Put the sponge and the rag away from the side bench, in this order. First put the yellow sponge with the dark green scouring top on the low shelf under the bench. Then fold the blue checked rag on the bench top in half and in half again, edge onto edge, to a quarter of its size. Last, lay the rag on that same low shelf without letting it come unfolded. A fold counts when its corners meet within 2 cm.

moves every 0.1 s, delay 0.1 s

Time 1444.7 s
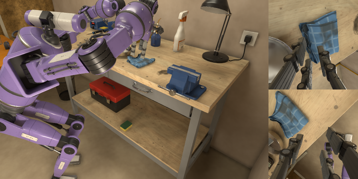C533 R507586478487592538473533410045e471557388 L497598536534589469562454437020e411566606

R509507517499483499488
R509508518500483498500
R509510518501483498493
R508511518502483498500
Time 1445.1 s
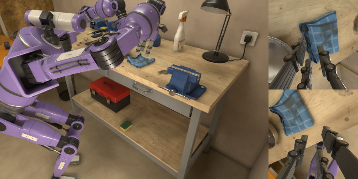C533 R511590486480592533499533406025e477559401 L497598536535589469562454437020e411566606

R507513519503483497495
R505514521503483497500
R504515522504484497495
R504517523505484496500
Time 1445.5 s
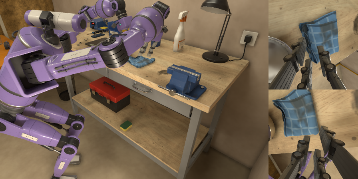C533 R514595495474592530525536410016e481563413 L496598536535589469562454437020e411566606

R504518522505484496497
R503517522504484497500
R503517523504483497493
R503519523505483496500
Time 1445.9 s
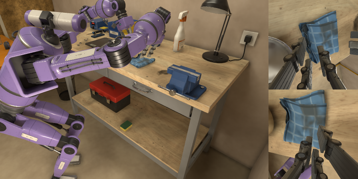C533 R516603504471591529549540422007e483568423 L497598536535589469562454437020e411566606

R503520521505485497500
R502518514503490498500
R501516507502495498500
R500515502501499499500
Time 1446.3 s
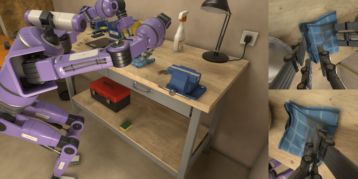C533 R517611513468591528566542438000e484574433 L497598536534589469562454437020e411567606

R500514500
R500511500
R500509500
hold
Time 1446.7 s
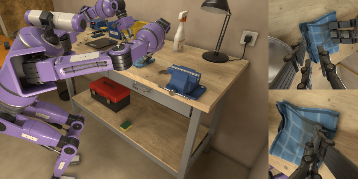C533 R517617514468591528567542439000e485577432 L497598536535588469562453437020e411567606

R500501500
hold
R500501500
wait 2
R500501500
R500502500
R500503500
R500503500
R500504500
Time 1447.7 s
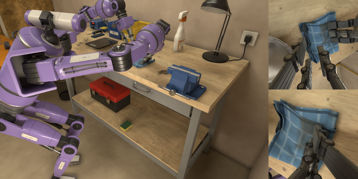C533 R517618514469590529567543439000e485578431 L496598536535588469562453437020e411566606

hold
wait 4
L509504495502499504494e516497495
L519510490504499508480
L530515484506498512500
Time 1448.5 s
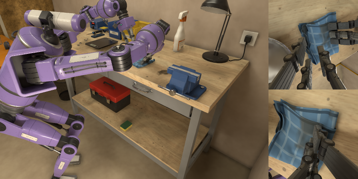C533 R517618514469591529567542439000e485578431 L499599535531590471564457436020e414566605

R500504500 L533519483507497514500
L525519487506498510500
L513518493503499505500
L504517498
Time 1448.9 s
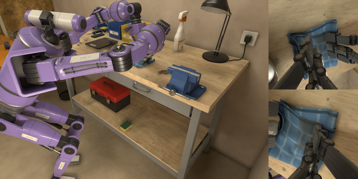C533 R517618514469590529567543439000e485578431 L510607529516597479572474435000e437567595

L501516500
L501515500
L500515500
L500512500
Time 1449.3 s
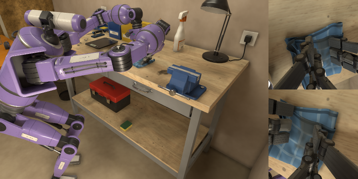C533 R517618514469590529567543439000e485578431 L511614528515597479572475435000e438570595

L500509500
L501505500
hold
hold
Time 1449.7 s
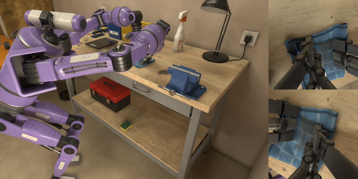C533 R517618514469590529567543439000e485578431 L511617528516597479572475436000e438571595

hold
hold
L500501500
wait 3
L499501502
L497501505
L495500508
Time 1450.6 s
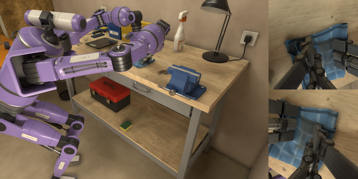C533 R517618514469590529567543439000e485578431 L511617529516597479572475436000e438571595

L492500511
L491501512
L491502513
L491501513
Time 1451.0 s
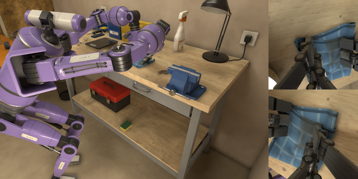C533 R517618514469590529567543439000e485578431 L507617533516597479572474436000e433571598

L491501513
L492501511
L493501509
L496501506
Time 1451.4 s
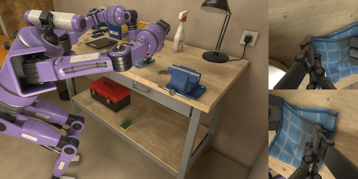C533 R517618514469590529567543439000e485578431 L503618538516596479572474436000e427570601

hold
L500500500
hold
hold
L500496501
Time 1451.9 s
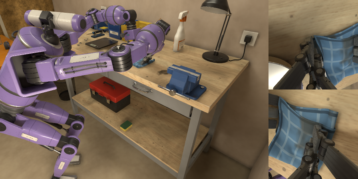C533 R517618514469590529567543439000e485578431 L502618540516597479572474436000e425570602

L499491502
L498486503
L498483502
L496480496501500499500
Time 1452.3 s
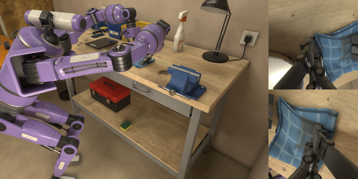C533 R517618514469590529567543439000e485578431 L501614540516597479572474436000e425569602

L495478487502500499500
L493478475503499498500
L493480466504499497500
L493485468503500497500
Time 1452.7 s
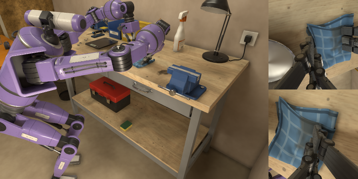C533 R517618514469590529567543439000e485578431 L499604535518597482572474435000e428567600

L495489476502500498500e513491490
L497494488e507494494
L500498496
hold
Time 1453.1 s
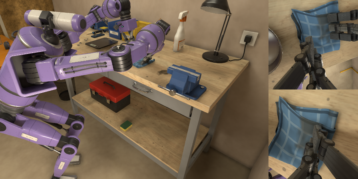C533 R517618514469590529567543439000e485578431 L496599524521597486571475435000e434564596

hold
hold
hold
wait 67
L505509495
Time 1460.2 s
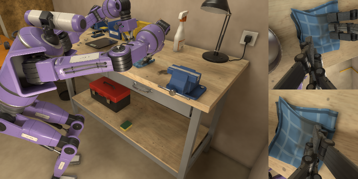C533 R517618514469590529567543439000e485578431 L497599524521597485571475435000e434565596

L510518489
L511524486
R500505500 L509525487499500500500
L506521493
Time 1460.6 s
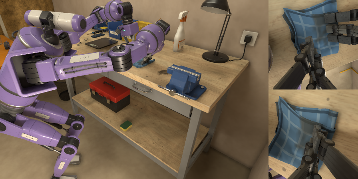C533 R517618514469590529567543439000e485578431 L500606520521597486571475435000e438567594

R500504500 L502517498
L501514500500500500500
L500514500
L500512500
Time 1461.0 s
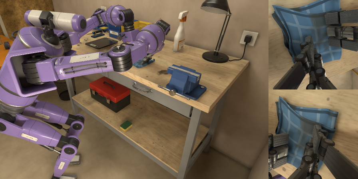C533 R517618514469590529567543439000e485578431 L501614518521597485572475435000e439569594

L501508500
L501504500
hold
hold
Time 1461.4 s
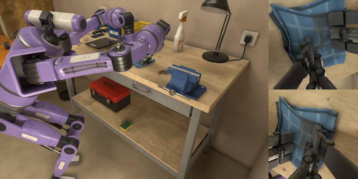C533 R517618514469590529567543439000e485578431 L501617518521597485572475435000e439571594

hold
hold
L500501501
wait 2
L499501501
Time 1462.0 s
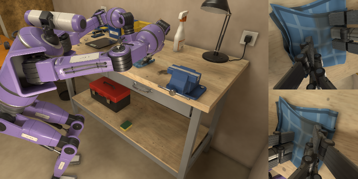C533 R517618514469590529567543439000e485578431 L501618518521597485571474435000e439571595

L496501503
L493501505
L490501507
L488501509
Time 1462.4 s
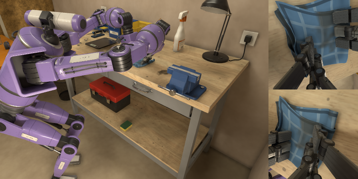C533 R517618514469590529567543439000e485578431 L499618519521597485571474435000e437571596

L488501509
L488501510
L488501509
L489501508
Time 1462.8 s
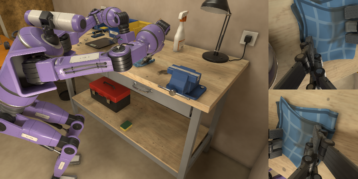C533 R517618514469590529567543439000e485578431 L493618524521597485571474435000e431570599

L491501507
L494502505
L497502503
hold
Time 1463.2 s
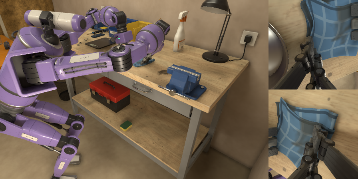C533 R517618514469590529567543439000e485578431 L490618526522596485571474435000e426569601

hold
L499498501
L500493500
L501487499
L502482498500500501500
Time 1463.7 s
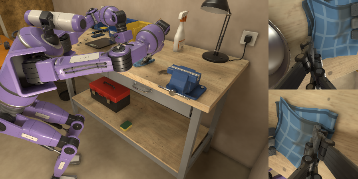C533 R517618514469590529567543439000e485578431 L490616526521597485572474435000e426569601

L501474497502500503500
L502469495503500505500
L502470493504500507500
L501474494504500507500
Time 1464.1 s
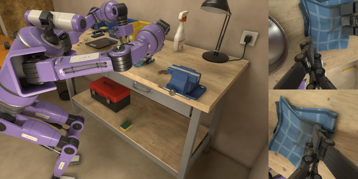C533 R517618514469590529567543439000e485578431 L490605525517598487572479434000e431567598

L500485496503500505500e513491489
hold
hold
hold
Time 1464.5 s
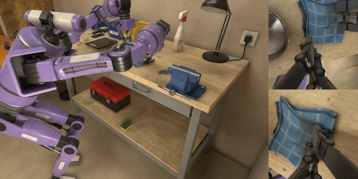C533 R517618514469590529567543439000e485578431 L490598523510599491574487434000e438564593

L501500500
hold
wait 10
R502498499
R502491498
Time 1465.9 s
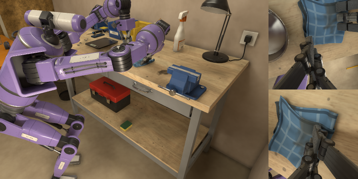C533 R517618514469590529567543439000e485578431 L490598523510599491574487434000e438564593

R502482496499502500500
R501475492498505500510
R498476486497510501508
R496480482496514502512
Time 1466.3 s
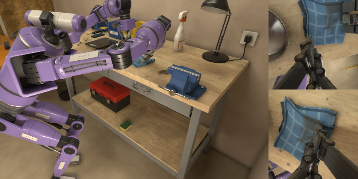C533 R518611512469591528564542436000e484574431 L490598523510599491574487434000e438564593

R495483479495516503500
R494484479495517503517
R494484480495517503500
R494484480494517503513
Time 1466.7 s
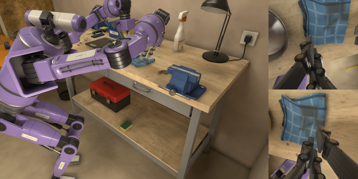C533 R516603503473592529546538420009e483569420 L490598523510599491574487434000e438564593

R494485479495517502500
R493485479496517502505
R492486480497517502500
R491488481497517501506
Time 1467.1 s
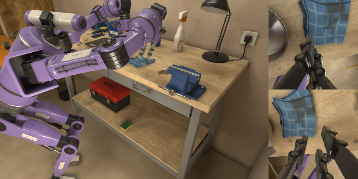C533 R513596494478593529521533408026e481564410 L490598523510599491574487434000e438564593

R489490481498517499500
R488490481499517498505
R488491481500518498500e484489468
R488493482501518498505
